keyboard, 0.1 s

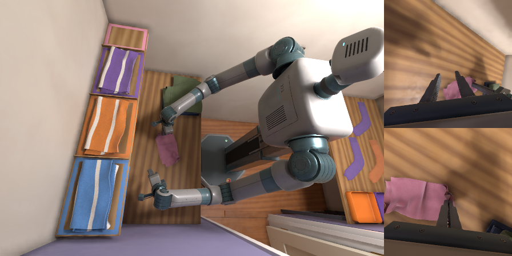R 15 1182 393, -8 99 -10, -31 7 95, 3. L -40 1076 106, -25 85 47, -32 -53 79, 46. Base. Camera 1202, 16 92 35, 98 -17 0

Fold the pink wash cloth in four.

R> r3 s1 z2
